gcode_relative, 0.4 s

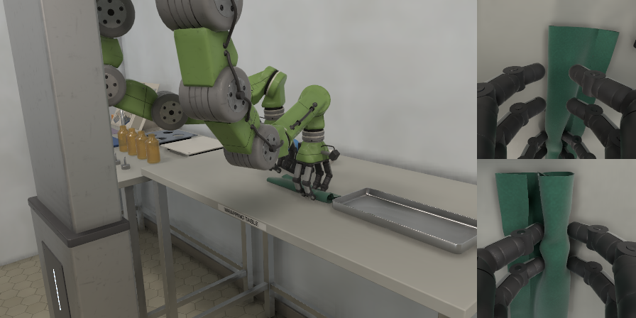R 512 -64 896, 0 0 -100, -100 3 0, 18, tips 18 -16 147, 18 18 147, -18 17 147, -18 -19 147. L 511 72 944, 9 0 -100, 100 -2 9, 21, tips 18 18 147, 18 -18 147, -18 -18 147, -18 18 146. Base. Camera -350 -847 1321, 59 76 -27, 78 -62 -4

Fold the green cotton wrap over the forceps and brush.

T1 G91 G1 X0.0 Y0.0 Z0.0 A0.0 B0.0 C0.0 S2.9
T1 M100 (thumb) 0.0 -0.3 -0.7
T1 M100 (index) 0.0 0.7 -0.1
T1 M100 (middle) 0.0 -3.5 0.1
T1 M100 (ring) 0.0 4.3 -0.4
